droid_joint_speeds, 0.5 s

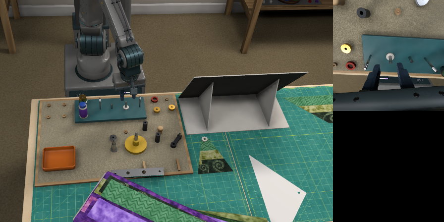R joints 7 3 26 122 0 63 12, 377 116 99, -13 -1 -99, 14 -99 -1, 34. Torso joints 460. Base. Camera 1443 -17 1223, -65 18 -74, 16 98 9

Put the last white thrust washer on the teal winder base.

[-0.17, 0.60, 0.00, -0.71, 0.03, 0.12, 1.22, 0.69, 0.001, 0.000, 0.000, 0.000]
